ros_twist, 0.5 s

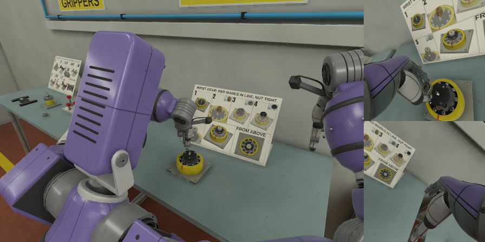R 527 -340 1169, 0 0 -100, 100 0 0, 96, tips 15 -12 123, 21 106 124, 4 106 125, -13 107 122. L 528 74 983, 0 0 -100, -78 -63 0, 22, tips 16 -28 124, 24 -65 125, 6 -64 125, -10 -43 56. Base. Camera -48 -334 1463, 71 53 -47, 59 -81 -2

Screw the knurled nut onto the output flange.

right_twist: {linear: {x: 0.000, y: 0.000, z: 0.000}, angular: {x: 0.00, y: 0.00, z: 0.00}}
right_gripper: {position: 0.096}
right_thumb: {thumb_x: 0.000, thumb_y: 0.000, thumb_z: 0.000}
right_index: {index_x: 0.000, index_y: 0.000, index_z: 0.000}
right_middle: {middle_x: 0.000, middle_y: 0.000, middle_z: 0.000}
right_ring: {ring_x: 0.000, ring_y: 0.000, ring_z: 0.000}
left_twist: {linear: {x: 0.002, y: -0.019, z: -0.024}, angular: {x: 0.00, y: 0.00, z: 0.00}}
left_gripper: {position: 0.007}
left_thumb: {thumb_x: -0.001, thumb_y: 0.012, thumb_z: 0.003}
left_index: {index_x: 0.001, index_y: -0.004, index_z: 0.001}
left_middle: {middle_x: 0.001, middle_y: -0.006, middle_z: 0.003}
left_ring: {ring_x: 0.000, ring_y: 0.000, ring_z: 0.000}
cmd_vel: {linear: {x: 0.000, y: 0.000}, angular: {z: 0.000}}
